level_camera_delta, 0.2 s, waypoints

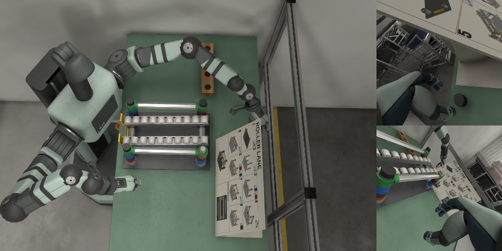R -198 1418 329, -1 100 0, 97 1 24, 46, tips 12 10 104, 20 68 105, 6 68 105, -8 34 56. L 323 1575 634, 0 100 1, -75 -1 66, 49, tips 13 -8 104, 20 -70 105, 5 -70 105, -8 -34 55. Base. Camera 1656, 2 93 37, 100 -2 0

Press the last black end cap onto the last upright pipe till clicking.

R500500500500500500501t500500500i500500500m500500500r500500500 L500512499500500500501t500500500i500501500r500500500 B500500500
